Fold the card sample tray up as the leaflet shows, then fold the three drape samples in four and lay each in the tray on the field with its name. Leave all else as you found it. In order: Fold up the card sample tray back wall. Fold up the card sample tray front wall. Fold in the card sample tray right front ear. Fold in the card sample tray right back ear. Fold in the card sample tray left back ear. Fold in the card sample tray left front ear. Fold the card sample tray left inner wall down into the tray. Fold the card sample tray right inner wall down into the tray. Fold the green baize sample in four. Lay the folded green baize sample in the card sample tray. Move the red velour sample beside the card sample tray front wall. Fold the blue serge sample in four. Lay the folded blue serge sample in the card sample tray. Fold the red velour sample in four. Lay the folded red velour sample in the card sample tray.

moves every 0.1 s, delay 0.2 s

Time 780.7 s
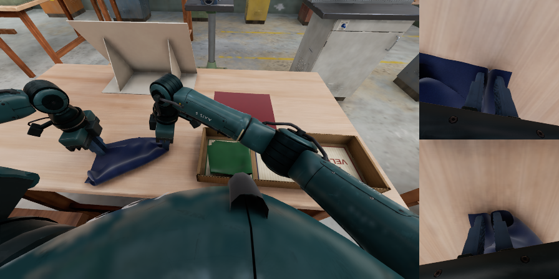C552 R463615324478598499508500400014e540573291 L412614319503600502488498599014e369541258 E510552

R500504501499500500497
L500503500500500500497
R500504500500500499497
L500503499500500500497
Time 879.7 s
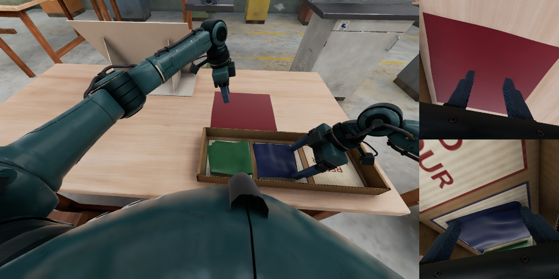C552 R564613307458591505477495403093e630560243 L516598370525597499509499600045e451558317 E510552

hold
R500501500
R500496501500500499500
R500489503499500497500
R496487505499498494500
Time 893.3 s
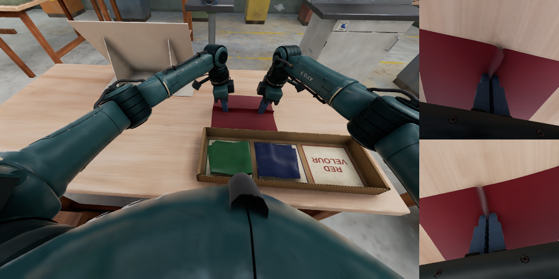C552 R551615367490600502491501400002e579557295 L517613370522598499509499600002e453564315 E510552

R500474500503501500505 L500473500502500499500
R499474501504501500500 L500474501503501499500
R499475502504501500500 L501474502504501500500
R499473503505500500500 L501474504505501500500
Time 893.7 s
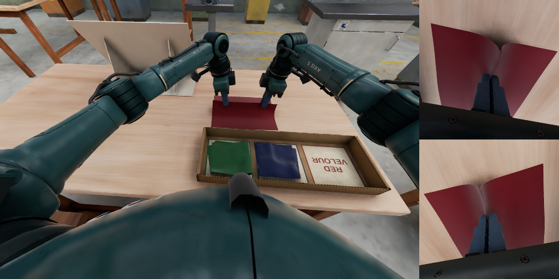C552 R552606367491599504490503401002e582553295 L517604370522598501509496600002e452561316 E510552

R500472505506500499500 L501473506506500500500
R501472506507500499500 L501472506507500499500
R501473507507500499500 L501473506508500499500
R502478508509500500500 L501478508509500499500
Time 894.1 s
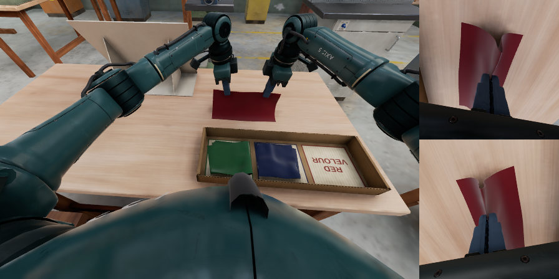C552 R551595369491599512490511401002e585549294 L517593371522597509510489599002e450557317 E510552

R501484510510500500500 L501484510510500499500
R501487511511500499500 L501488511510500499500
R501487511511500499500 L501489511511500499500
R501493510510500499500 L501494510511500499500
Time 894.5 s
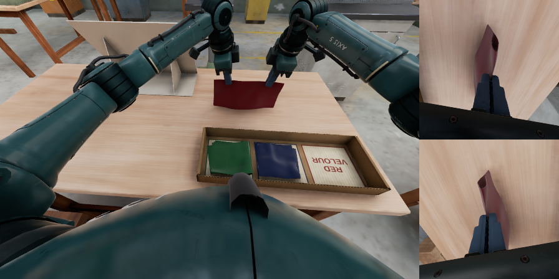C552 R552586372492597524490524403002e589546293 L517584375523595522510475596002e448554318 E510552

R501500509510500499500 L500499509510500499500
R501504509510500499500 L500503509509500499500
R500504507509500500500 L500504508509500499500e492503500
R500510502505500500500 L501511502506500500500
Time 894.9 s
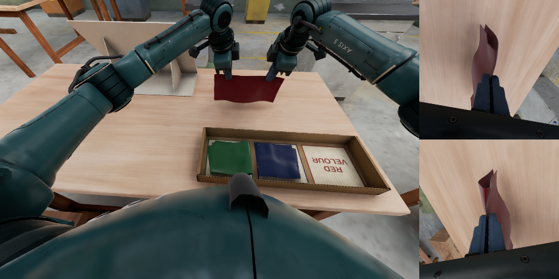C552 R552584376494592539490538408002e592546292 L517582379524590535509461592002e445554318 E510552

R499517496 L500517497
R498517490 L499518490
R498514486 L498514485
R498511483 L498512482
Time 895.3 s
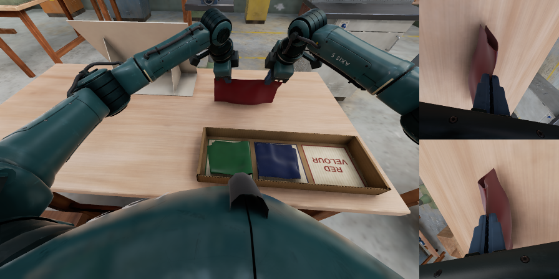C552 R552589377494589544490544411002e595549290 L517587379524588542509455589002e442557317 E510552

R500511482 L498511482
R500514480 L498514480499500500500
R499518478499500500500 L498517478
R498520476 L498519475498500500500
